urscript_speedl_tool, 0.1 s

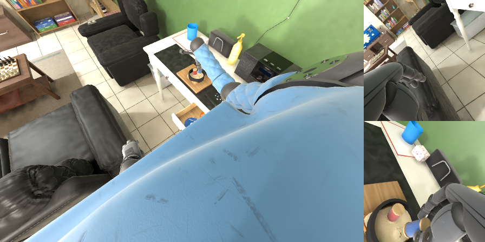R 122 557 668, 11 99 -5, 39 0 92, 21, tips 17 27 123, 25 63 124, 6 65 124, -14 43 57. L -199 592 117, 0 100 0, 60 0 -80, 96, tips 17 13 122, 29 -106 123, 6 -107 125, -18 -107 121. Camera 1453, 0 90 44, 100 0 0

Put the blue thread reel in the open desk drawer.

speedl(in_tool([0.000, 0.000, 0.000, 0.00, 0.00, 0.00]), a=5) # right
rq_move(240) # right
set_thumb([0.000, 0.000, 0.000]) # right
set_index([0.000, 0.000, 0.000]) # right
set_middle([0.000, 0.000, 0.000]) # right
set_ring([0.000, 0.000, 0.000]) # right
speedl(in_tool([0.000, 0.000, 0.000, 0.00, 0.00, 0.00]), a=5) # left
rq_move(0) # left
set_thumb([0.000, 0.000, 0.000]) # left
set_index([0.000, 0.000, 0.000]) # left
set_middle([0.000, 0.000, 0.000]) # left
set_ring([0.000, 0.000, 0.000]) # left
